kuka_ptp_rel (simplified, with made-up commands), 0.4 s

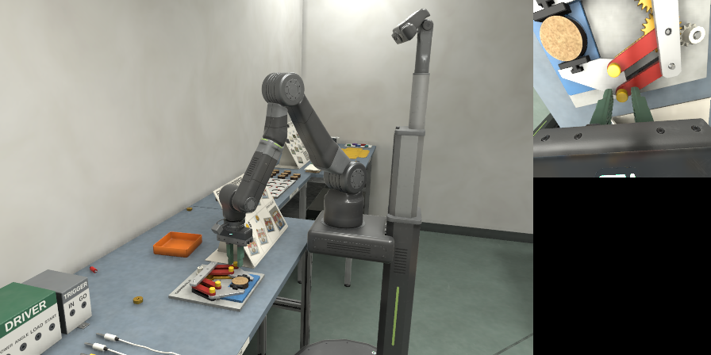R joints -55 50 99 1 32 -25, 364 325 51, -1 0 -100, 98 -17 -1, 26. Torso joints 534. Base. Camera -125 1458 644, 31 -92 -24, -95 -32 0

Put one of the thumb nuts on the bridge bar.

PTP_REL {A1 0.10, A2 -3.48, A3 0.03, A4 -0.07, A5 3.47, A6 -0.02}
GRIP(31.0)
